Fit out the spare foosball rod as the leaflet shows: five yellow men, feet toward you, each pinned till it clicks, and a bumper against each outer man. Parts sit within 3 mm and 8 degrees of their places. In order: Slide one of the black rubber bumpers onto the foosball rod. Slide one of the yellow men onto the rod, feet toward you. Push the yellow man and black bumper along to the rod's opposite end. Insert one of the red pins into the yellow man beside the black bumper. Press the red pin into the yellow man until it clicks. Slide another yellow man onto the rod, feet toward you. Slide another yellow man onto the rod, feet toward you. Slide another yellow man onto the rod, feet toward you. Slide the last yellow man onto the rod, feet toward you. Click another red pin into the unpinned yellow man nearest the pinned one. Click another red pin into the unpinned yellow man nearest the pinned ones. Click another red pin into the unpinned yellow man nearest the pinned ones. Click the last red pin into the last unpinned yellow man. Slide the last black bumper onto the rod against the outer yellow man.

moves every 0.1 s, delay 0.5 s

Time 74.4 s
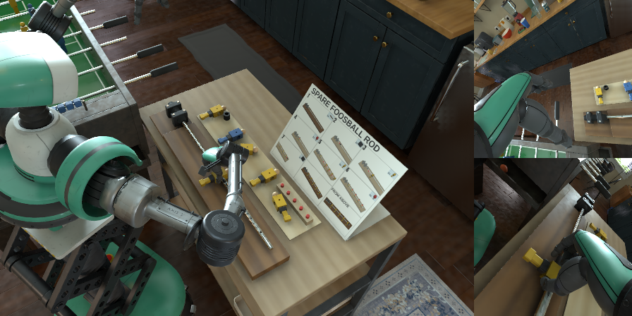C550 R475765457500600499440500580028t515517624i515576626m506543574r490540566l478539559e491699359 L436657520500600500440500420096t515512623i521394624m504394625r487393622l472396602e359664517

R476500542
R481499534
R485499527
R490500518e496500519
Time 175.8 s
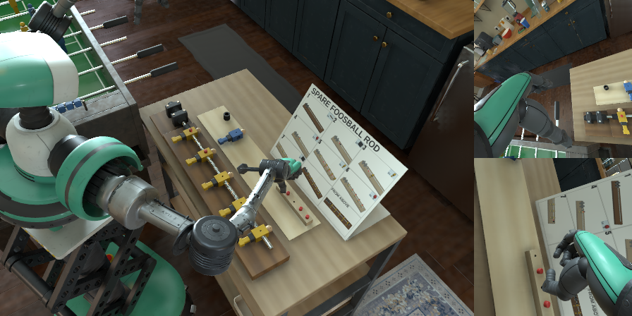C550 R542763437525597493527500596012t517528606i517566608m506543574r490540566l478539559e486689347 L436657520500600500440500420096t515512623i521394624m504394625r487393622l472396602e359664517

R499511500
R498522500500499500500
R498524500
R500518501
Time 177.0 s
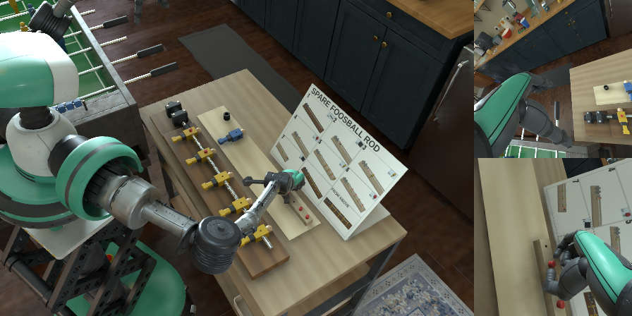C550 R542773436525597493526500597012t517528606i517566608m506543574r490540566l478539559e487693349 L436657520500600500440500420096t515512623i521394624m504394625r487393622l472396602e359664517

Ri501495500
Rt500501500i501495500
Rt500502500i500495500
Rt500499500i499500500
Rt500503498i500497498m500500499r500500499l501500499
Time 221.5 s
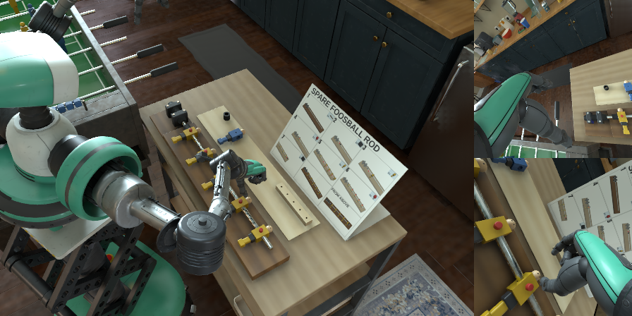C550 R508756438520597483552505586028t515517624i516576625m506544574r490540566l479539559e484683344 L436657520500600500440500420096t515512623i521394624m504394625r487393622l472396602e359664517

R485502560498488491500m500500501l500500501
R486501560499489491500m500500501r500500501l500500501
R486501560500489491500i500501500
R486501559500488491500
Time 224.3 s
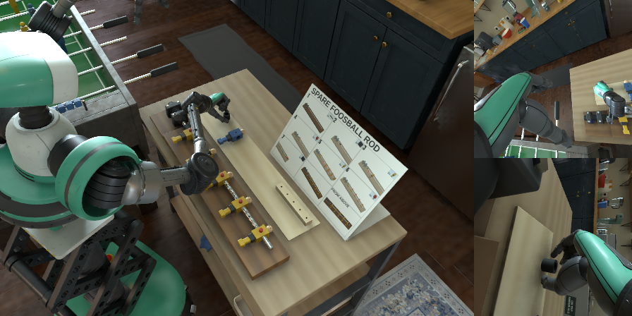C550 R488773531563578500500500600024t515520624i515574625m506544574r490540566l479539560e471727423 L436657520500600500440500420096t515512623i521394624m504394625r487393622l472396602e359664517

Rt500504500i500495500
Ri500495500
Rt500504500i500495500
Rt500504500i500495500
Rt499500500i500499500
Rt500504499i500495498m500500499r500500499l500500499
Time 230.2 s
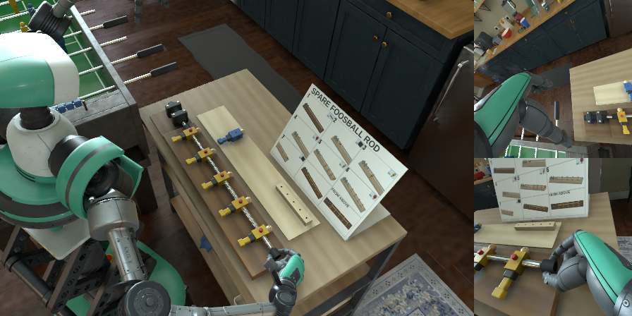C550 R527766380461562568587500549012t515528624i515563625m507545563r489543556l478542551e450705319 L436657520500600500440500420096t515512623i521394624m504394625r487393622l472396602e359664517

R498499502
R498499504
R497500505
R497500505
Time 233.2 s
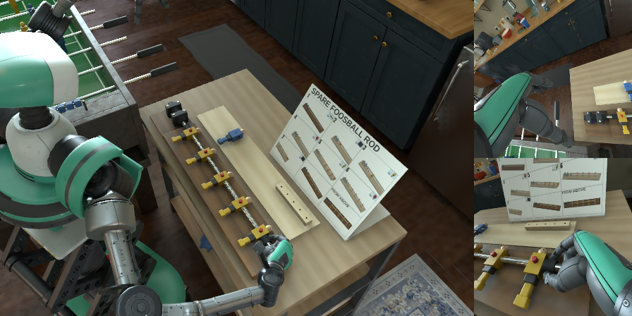C550 R520766391461562568587500549014t514527624i515565626m507545563r489543556l478542551e446707318 L436657520500600500440500420096t515512623i521394624m504394625r487393622l472396602e359664517

Rt501484500i500517500m500498507r500499505l501496505
Rt500482500i500518500m500499507l501498505
Rt500485500i500515500m500500505r500500502l500500503
Rl501500502
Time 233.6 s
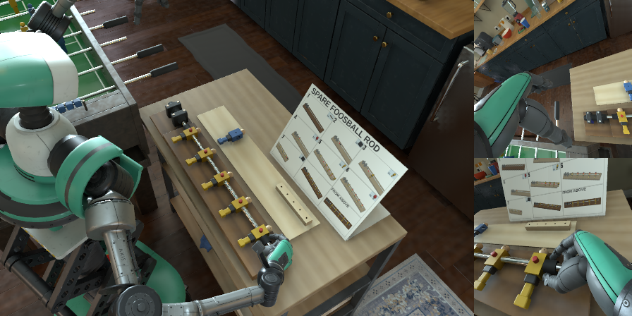C550 R520766391461562568587500549020t514522624i515570625m507545563r489542556l478542551e446707318 L436657520500600500440500420096t515512623i521394624m504394625r487393622l472396602e359664517

Rr500500502l501500502
Rr500500502
Rm499500501r500500502l500500501
Rr500500502
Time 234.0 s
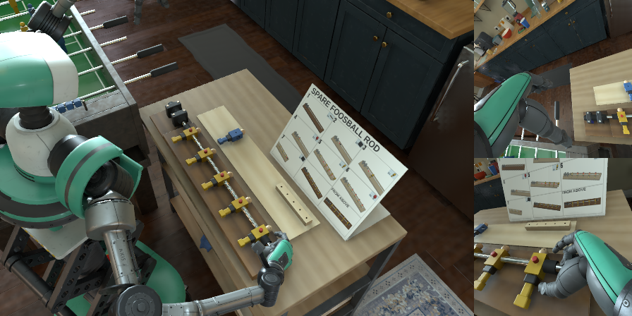C550 R520766391461562568587500549051t515502624i515592626m507544573r490541562l478539558e446707318 L436657520500600500440500420096t515512623i521394624m504394625r487393622l472396602e359664517

R501494499
R502485498
R504471494498498499500
R505457489495495496500
R507449484491492494500
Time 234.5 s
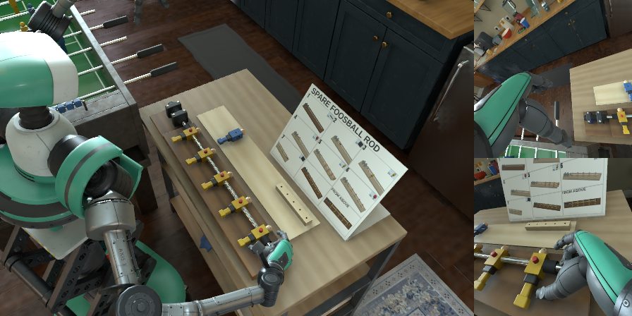C550 R520766391461562568587500549057t515498624i515595625m506543574r490541565l478539560e446707318 L436657520500600500440500420096t515512623i521394624m504394625r487393622l472396602e359664517

R510448481487490491500
R509458483487490491500
R505471487491492494500
R503484492495496497500
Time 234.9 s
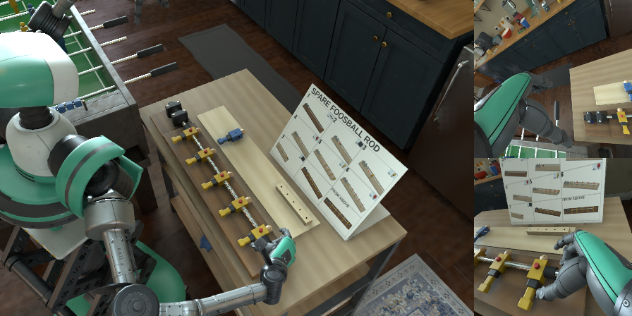C550 R522755388461565565585500552057t515498624i515595625m506543574r490541566l478539560e445701316 L436657520500600500440500420096t515512623i521394624m504394625r487393622l472396602e359664517

hold
hold
hold
hold
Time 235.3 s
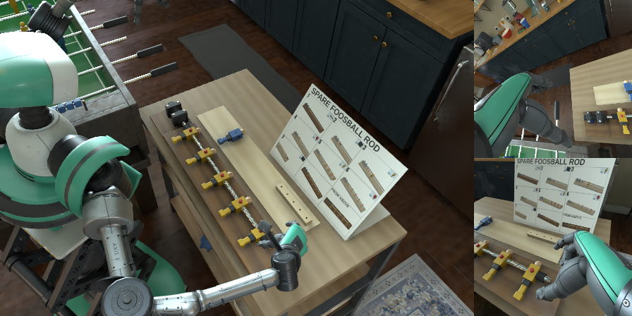C550 R525738380462579547578500563057t515498624i515595625m506543574r490541566l478539560e447692315 L436657520500600500440500420096t515512623i521394624m504394625r487393622l472396602e359664517

hold
hold
hold
hold
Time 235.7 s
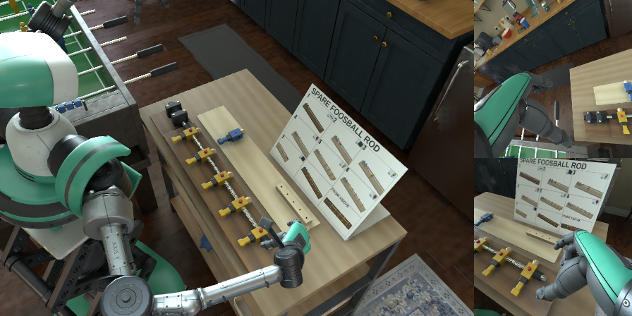C550 R525736379462581546577500563057t515498624i515595625m506543574r490541566l478539560e447691316 L436657520500600500440500420096t515512623i521394624m504394625r487393622l472396602e359664517

hold
hold
hold
hold
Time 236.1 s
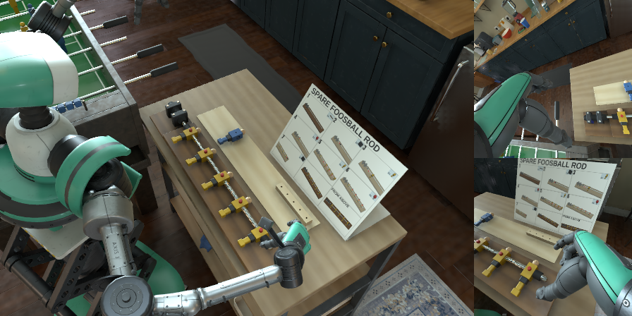C550 R525736379462581546577500563057t515498624i515595625m506543574r490541566l478539560e447691316 L436657520500600500440500420096t515512623i521394624m504394625r487393622l472396602e359664517

hold
hold
hold
hold
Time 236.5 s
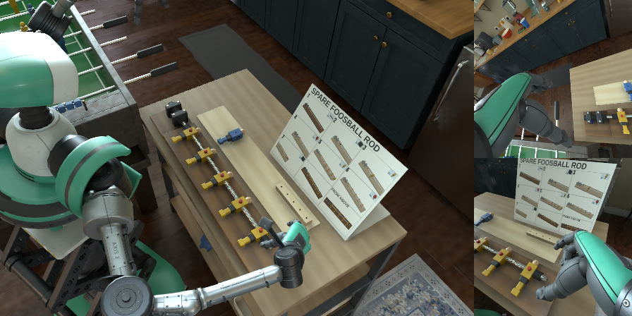C550 R525736379462581546577500563057t515498624i515595625m506543574r490541566l478539560e447691316 L436657520500600500440500420096t515512623i521394624m504394625r487393622l472396602e359664517

done
